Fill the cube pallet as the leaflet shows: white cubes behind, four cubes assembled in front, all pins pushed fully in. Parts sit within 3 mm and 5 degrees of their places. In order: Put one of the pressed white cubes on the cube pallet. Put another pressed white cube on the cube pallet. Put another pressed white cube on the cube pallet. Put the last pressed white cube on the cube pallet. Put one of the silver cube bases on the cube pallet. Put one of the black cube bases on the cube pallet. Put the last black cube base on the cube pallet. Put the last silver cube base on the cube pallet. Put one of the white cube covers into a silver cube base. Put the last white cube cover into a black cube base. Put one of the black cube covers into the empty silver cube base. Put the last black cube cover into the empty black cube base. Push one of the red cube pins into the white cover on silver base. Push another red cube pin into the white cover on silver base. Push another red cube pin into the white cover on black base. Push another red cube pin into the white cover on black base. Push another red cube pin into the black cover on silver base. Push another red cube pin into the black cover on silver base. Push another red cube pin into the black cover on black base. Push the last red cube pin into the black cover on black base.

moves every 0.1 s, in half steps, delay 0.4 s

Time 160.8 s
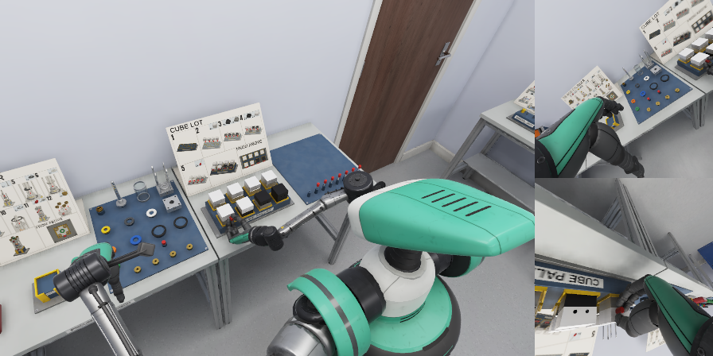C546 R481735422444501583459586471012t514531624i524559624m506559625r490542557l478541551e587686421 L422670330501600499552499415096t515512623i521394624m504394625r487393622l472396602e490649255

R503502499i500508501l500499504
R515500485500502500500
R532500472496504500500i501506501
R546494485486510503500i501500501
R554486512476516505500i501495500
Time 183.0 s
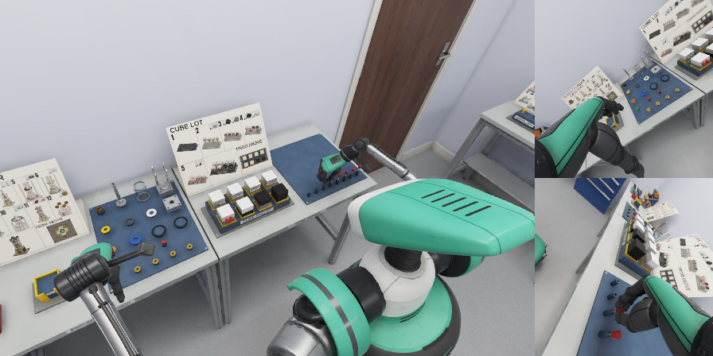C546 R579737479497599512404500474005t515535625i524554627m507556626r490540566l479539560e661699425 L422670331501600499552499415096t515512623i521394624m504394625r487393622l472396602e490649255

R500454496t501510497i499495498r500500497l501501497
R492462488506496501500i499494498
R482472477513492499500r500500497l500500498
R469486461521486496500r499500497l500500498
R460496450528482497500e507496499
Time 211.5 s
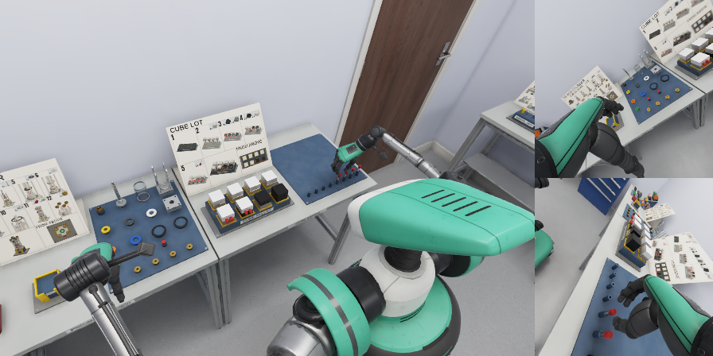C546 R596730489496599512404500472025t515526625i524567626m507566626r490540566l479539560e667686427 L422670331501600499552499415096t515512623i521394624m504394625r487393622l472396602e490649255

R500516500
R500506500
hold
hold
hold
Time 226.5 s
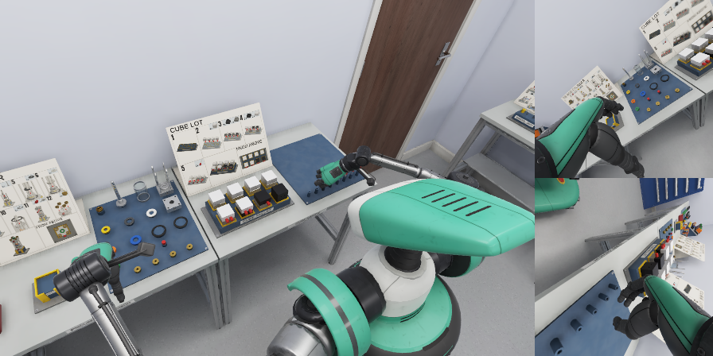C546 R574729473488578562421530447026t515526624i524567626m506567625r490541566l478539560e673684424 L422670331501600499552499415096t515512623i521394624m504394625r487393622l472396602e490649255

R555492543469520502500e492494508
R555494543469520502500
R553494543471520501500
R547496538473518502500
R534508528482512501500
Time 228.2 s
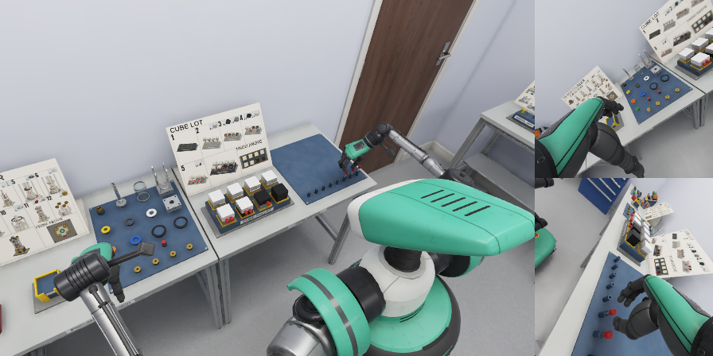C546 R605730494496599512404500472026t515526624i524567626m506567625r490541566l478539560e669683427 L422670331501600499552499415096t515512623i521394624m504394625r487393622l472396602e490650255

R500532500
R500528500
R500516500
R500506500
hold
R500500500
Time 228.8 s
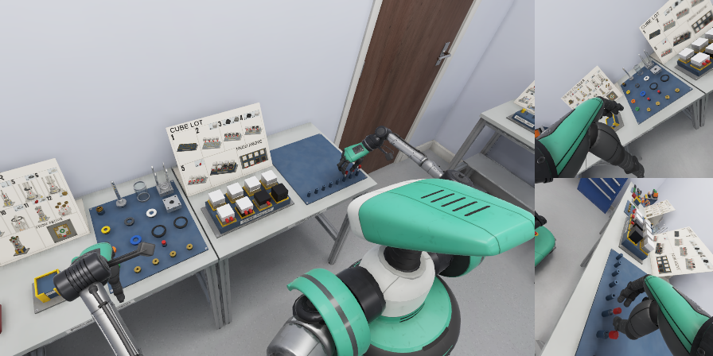C546 R605735494496599512404500473026t515526624i524567626m506567625r490541566l478539560e669685427 L422670331501600499552499415096t515512623i521394624m504394625r487393622l472396602e489650255

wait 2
Rt500505500i500494500m500495500
hold
Rt500505500i500494500m500495500
Rt500504500i500494500m500494500
Rt500504500i500494500m500495500
Rt500504500i500493500m500494500
Rt500504500i500493500m500494500
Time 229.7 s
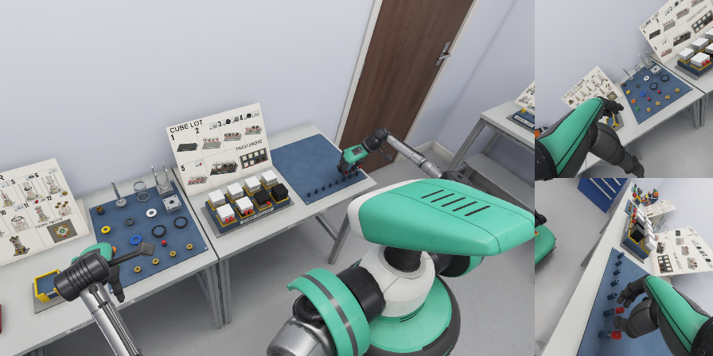C546 R605737494496599512404500473018t515530624i524563626m506564626r490541566l478539560e668685426 L422670331501600499552499415096t515512623i521394624m504394625r487393622l472396602e490650255

Rt499505500m500494500
Rt500502499i499497499m500499499
Rt500507498i499496498m500498498l500500499
R500490500t501511496i498495498m500496497r500500497l501500497
R500470500i499497498
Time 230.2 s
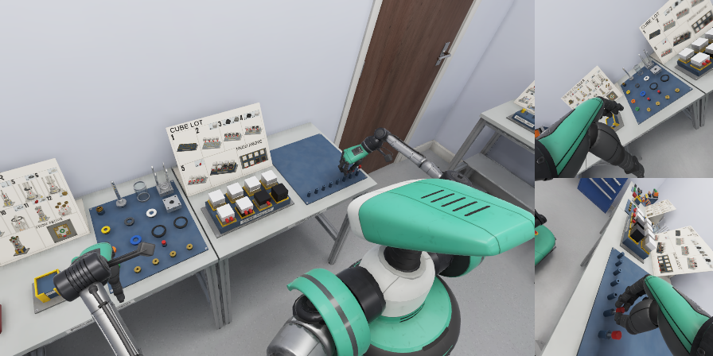C546 R605737494496599512404500473006t515534625i524555626m506556626r490541566l478539560e668685426 L422670331501600499552499415096t515512623i521394624m504394625r487393622l472396602e490650255

R500456500t502510497i500500499m500496498r500500497l501501497
R500452500t502509497i500500499r500500497l501501497
R494456493503498499500
R487466479510494498500r500500497l500500498
R475476463519490497500r500500497l500500498
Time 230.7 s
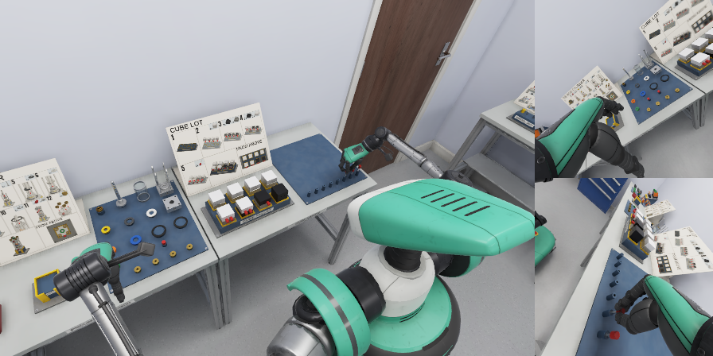C546 R605734494496599512404500473002t514535624i523550625m506555625r490541563l479539558e669685427 L422670331501600499552499415096t515512623i521394624m504394625r487393622l472396602e490650255

R462486447525484498500e535480480
R453494436528480497500
R451496431529480497500t502509497r500501498l500501499
R452496429531480498500i500501500l500501499
R451494431532478496500l500501499
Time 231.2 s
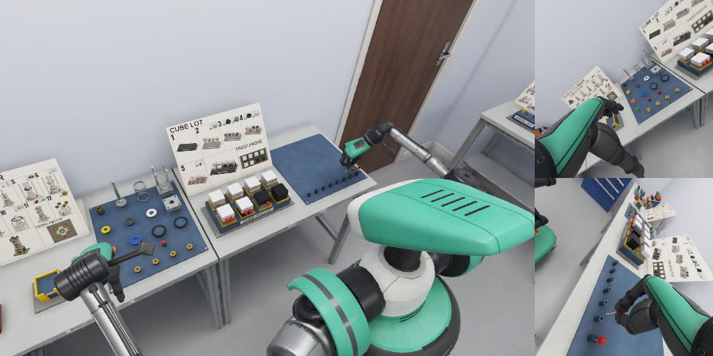C546 R603725492497599517404502471002t515535624i523550625m506555625r490541560l479540554e672681425 L422670331501600499552499415096t515512623i521394624m504394625r487393622l472396602e490650255

R450496433532478496500r499501499l500501499
R449496432531478498500
R450498433531480498500
R449500437532480496500
R447502440532478496500
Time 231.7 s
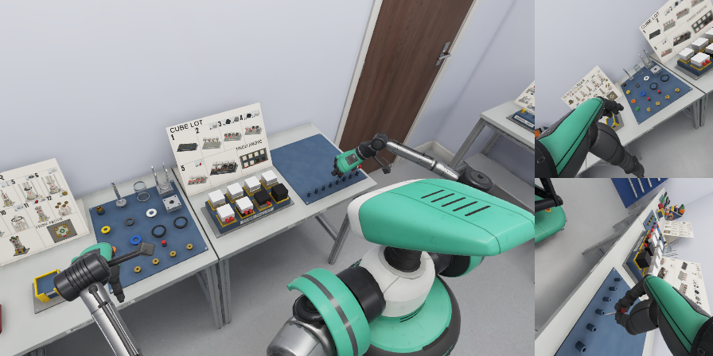C546 R591722476496591542411516457002t515536624i523550625m506555625r490541557l479541552e679678420 L422670331501600499552499415096t515512623i521394624m504394625r487393622l472396602e490650255

R447504442532478496500
R446508444532478496500
R445510446532480496500
R444512448532480496500e454532521
R443514449534478497500
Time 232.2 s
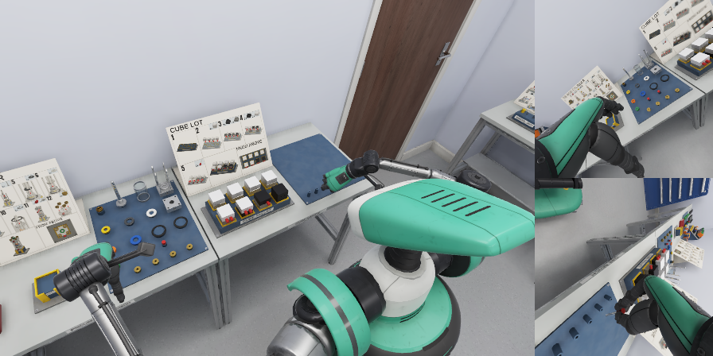C546 R575722459488573567423536447002t516536624i523550625m506555626r490542557l478542551e678680421 L422670331501600499552499415096t515512623i521394624m504394625r487393622l472396602e490650255

R442516453534478497500
R441518455531480498500
R438520458531480498500t500508498r500501500
R437522460534478497500m500494497
R437524460535478495500t500510497i500501499
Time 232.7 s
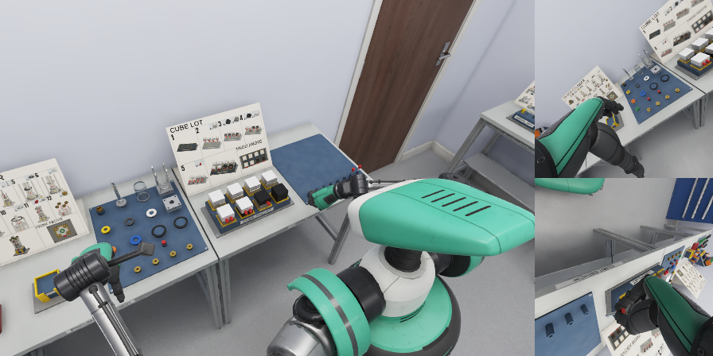C546 R559724445476551582435555447002t516536624i523550625m506555626r490542557l478542551e667688426 L422670331501600499552499415096t515512623i521394624m504394625r487393622l472396602e490649255

R439524461532480496500t501511496i500500499r500501499
R438526462532480496500t501512496i500500499m499493496
R438526462532478496500i500500499
R441524466531480498500i500500499
R446520473528482497500i500500499m500493497
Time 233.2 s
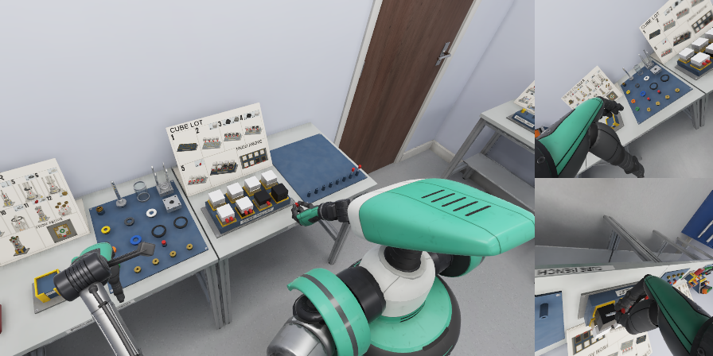C546 R542729435460527588447572455002t515536624i523550625m506555625r490543557l478542551e650700428 L422670331501600499552499415096t515512623i521394624m504394625r487393622l472396602e490649255

R455514487520486498500
R466508509512492498500
R479504519t500509497i500502500m500494497
R490500513500498500500t500508498i500503500
hold
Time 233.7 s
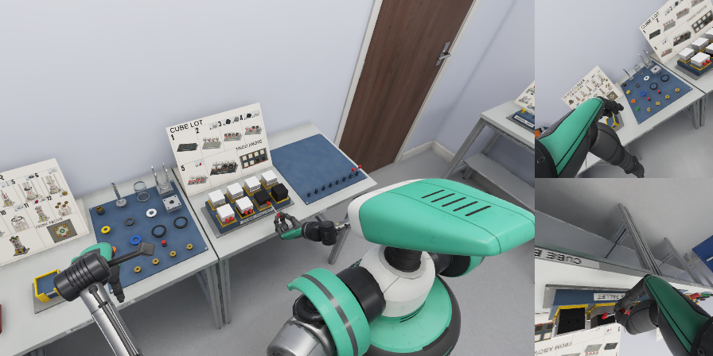C546 R527735426447506585456583467001t516536624i523549625m506555625r490543556l478542551e634708426 L422670331501600499552499415096t515512623i521394624m504394625r487393622l472396602e490649255

Ri500502500
Rm500495498
hold
hold
hold
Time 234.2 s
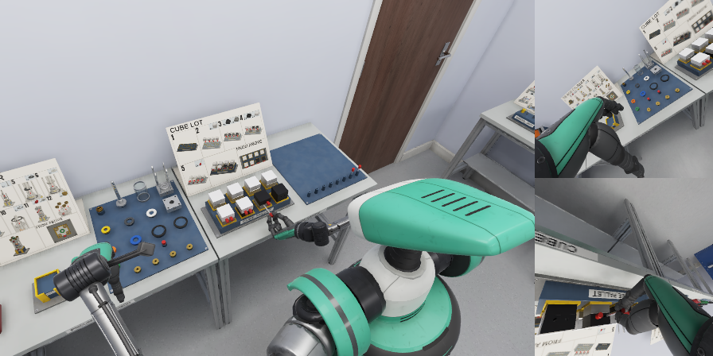C546 R520736428443500582459586471002t515536624i523550625m506555625r490543556l478542551e631708427 L422670331501600499552499415096t515512623i521394624m504394625r487393622l472396602e490649255

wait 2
R499502506502500501500
R498502510506498502500
R499502508
R500500504
R499500502
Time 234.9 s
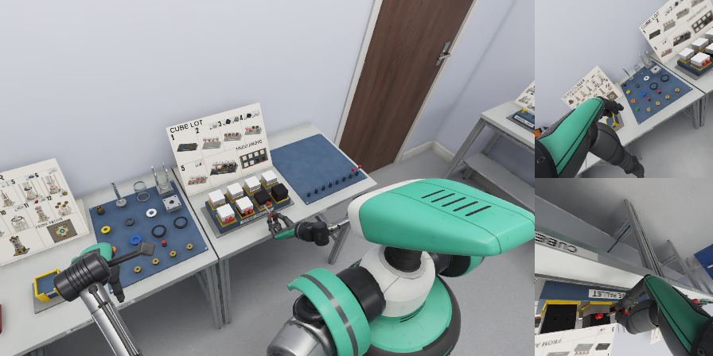C546 R520736428443500582459586471002t515536624i523550625m506556626r490543556l478542551e631708427 L422670331501600499552499415096t515512623i521394624m504394625r487393622l472396602e490649255

hold
hold
hold
hold
hold
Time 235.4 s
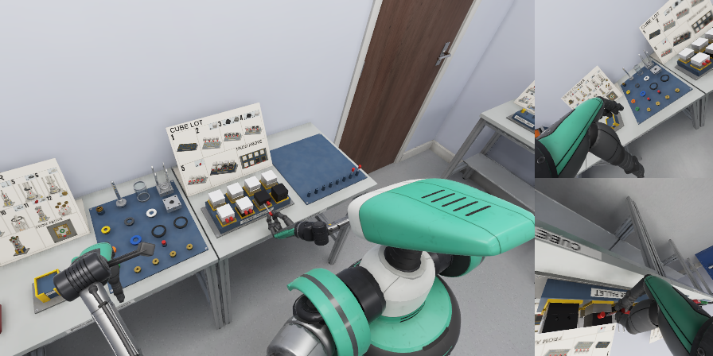C546 R520736429442498581458587473002t515536624i523550625m506556626r490543556l478542551e631708427 L422670331501600499552499415096t515512623i521394624m504394625r487393622l472396602e490649255

R499498502e496494505
R498498504
R497500507
hold
hold
R500500500
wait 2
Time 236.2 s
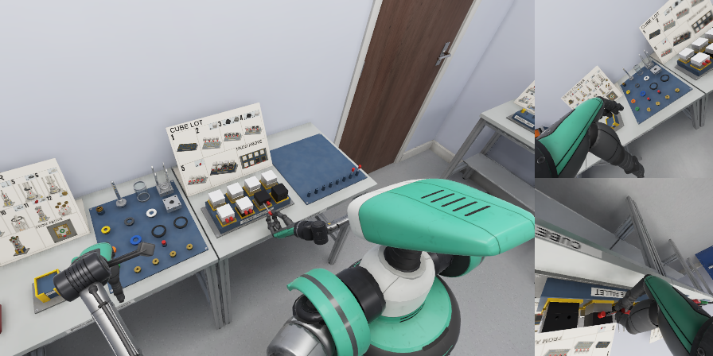C546 R519736430442498581458587473002t515536624i523550625m506556626r490543556l478542551e631707427 L422670331501600499552499415096t515512623i521394624m504394625r487393622l472396602e490650255

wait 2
R490498518500502500500
R479498534
R474498539
R479500534
R484500526
R489500519
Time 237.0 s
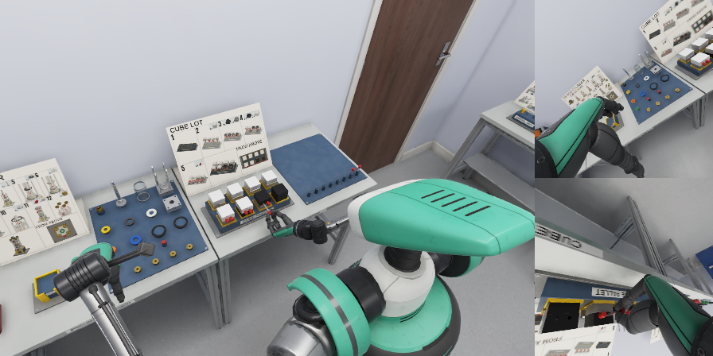C546 R519736432442498582458587473002t515536624i523550625m506556626r490543556l478542551e630707428 L422670331501600499552499415096t515512623i521394624m504394625r487393622l472396602e490650255

R493498510
hold
Rt500509497m499494497
Rt500510497i501501500m499493497
Rt501511496i500501499
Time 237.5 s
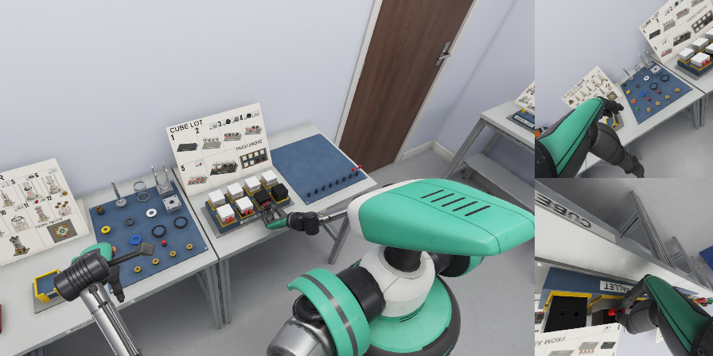C546 R514736439443498582458586473002t515536624i523550625m507556626r490543556l478542551e628705428 L422670331501600499552499415096t515512623i521394624m504394625r487393622l472396602e490650255

Rt501512496i500501499
Rt500509497i501503500m500495497
Rt500503499i500501500m500498499
Rt500499500m500501500
Rt500498500i500502500m500501500
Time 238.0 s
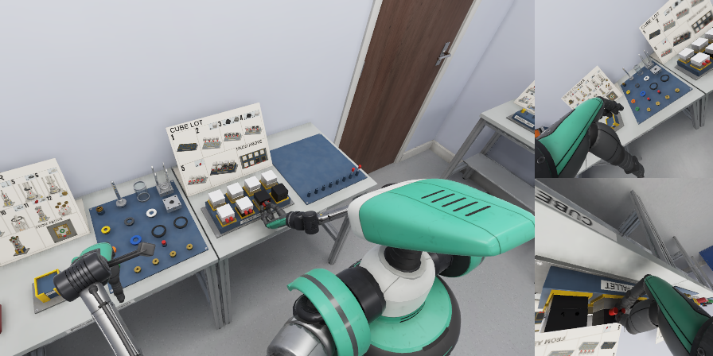C546 R513736440443498582458586473001t515536624i523550625m506555625r490543556l478542551e627705429 L422670331501600499552499415096t515512623i521394624m504394625r487393622l472396602e490650255

Rt500498500i500504501m500502500
Rt500498500i501506501m500503500
Rt500495500i501511501m500506500r500499501l500499501
Rt500489500i501522500m500509500r500500503l500499504
Rt500491500i501520497r500499504l500499503
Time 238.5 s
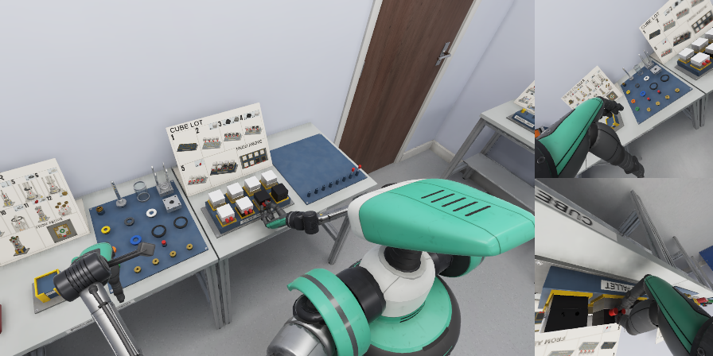C546 R513736440443498582458586473004t515534624i523548625m506557625r490543556l478542551e627705429 L422670331501600499552499415096t515512623i521394624m504394625r487393622l472396602e490650255

Rt500497500i500522497r500497505l501499505
Rt500502500i500516498r500498506l501499504
Rr500500504l501499504
Ri501510502r500501503
Ri501507503r500500502
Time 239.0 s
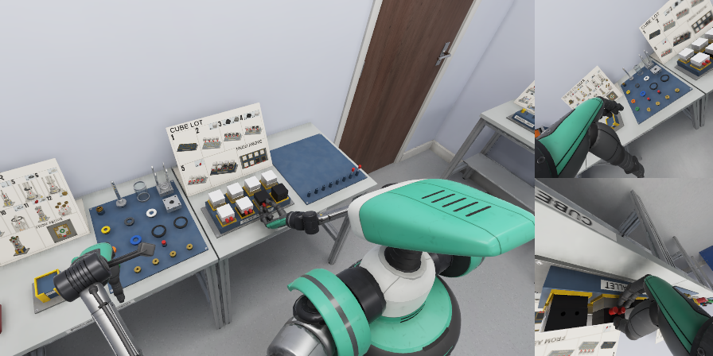C546 R513736440443498582458586473025t515525624i523563624m506566625r490543559l478540554e627705429 L422670330501600499552499415096t515512623i521394624m504394625r487393622l472396602e490650255

Ri501506504l500500501
Ri501505504
Ri502504503
Ri502504503
hold
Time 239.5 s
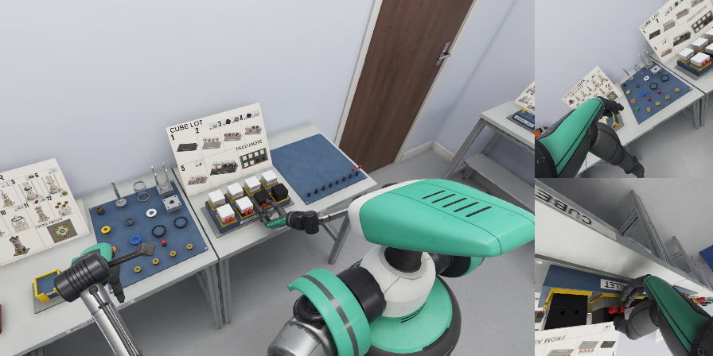C546 R513736440442498582458586473027t515527624i523571622m506567625r490541565l479539559e627705429 L422670330501600499552499415096t515512623i521394624m504394625r487393622l472396602e490650255

Ri502504502
Ri502505502
Ri502505502
R502504505
R517504490498502499500
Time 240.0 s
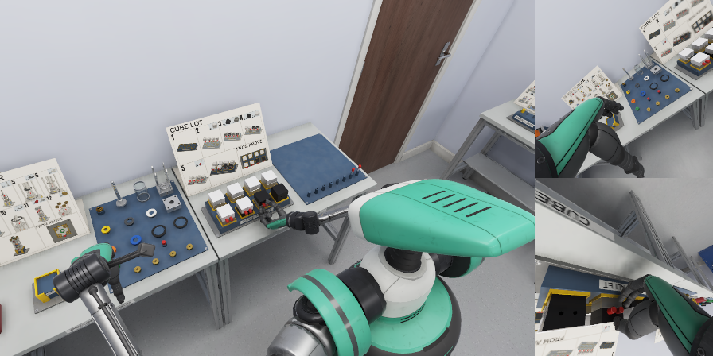C546 R513736439442498582458586472026t515527624i523568625m506567625r490541566l478539560e627705429 L422670330501600499552499415096t515512623i521394624m504394625r487393622l472396602e490650255

R533502479494504499500i501505501
R547498492486510503500i500502500
R557492518477516503500i499496499
R564490538471520503500i499495498
R565488546466520503500
R565490546466520503500
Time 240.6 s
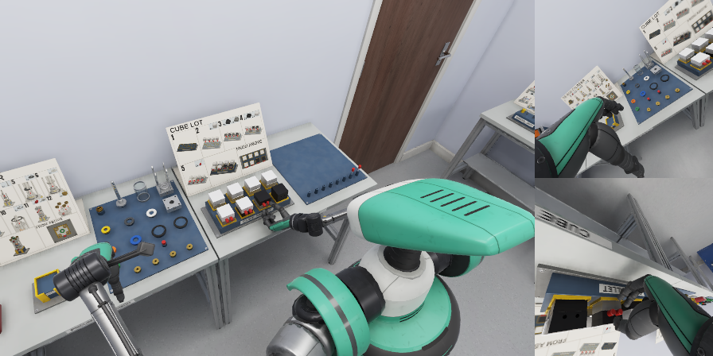C546 R518736437444501583457585470028t515527624i525572627m506567625r490541566l478539560e630705428 L422670331501600499552499415096t515512623i521394624m504394625r487393622l472396602e489650255

R565490546468520504500
R567490546468522504500
R566490548465522505500
R566490548466522503500
R566490548466520503500e555456493
